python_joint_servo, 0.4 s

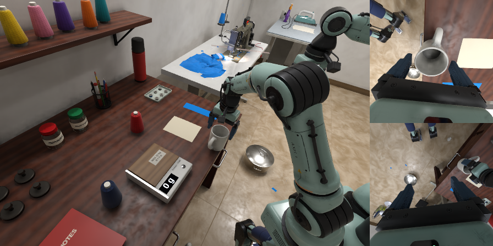R joints -39 21 12 76 -23 94 50, 295 40 327, 0 0 -100, 0 100 0, 94. L joints 6 14 4 107 -26 53 -39, 350 252 97, 0 0 -100, 76 64 0, 94. Torso joints 292. Camera -159 594 662, 69 -24 -68, -24 -97 9
right.servo_j([-0.686, 0.368, 0.214, 1.331, -0.403, 1.637, 0.880])
right.gripper.move(0.094)
left.servo_j([0.103, 0.246, 0.064, 1.868, -0.449, 0.916, -0.682])
left.gripper.move(0.094)
torso.move(0.292)

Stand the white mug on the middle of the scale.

left.servo_j([0.116, 0.300, 0.044, 1.907, -0.477, 0.818, -0.663])
